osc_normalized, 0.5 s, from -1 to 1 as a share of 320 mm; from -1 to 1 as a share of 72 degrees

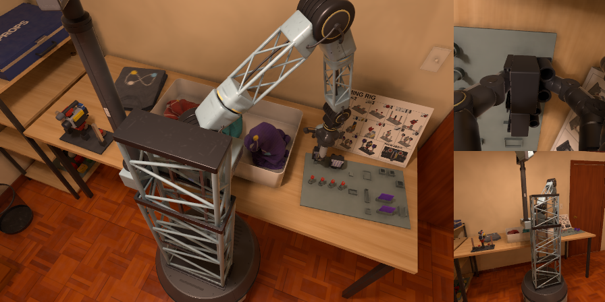R 432 -415 86, 3 0 -100, 99 14 3, 36, tips 0 -31 176, 30 95 176, 0 28 177, -30 95 176. Base. Camera -507 -310 1181, 57 22 -79, 36 -93 0

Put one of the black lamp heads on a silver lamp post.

[-0.002, 0.001, 0.084, 0.000, 0.000, 0.000, 0.72, 0.000, 0.000, 0.000, 0.000, 0.000, 0.000, 0.000, 0.000, 0.000, 0.000, 0.000, 0.000, 0.000, 0.000, 0.000]
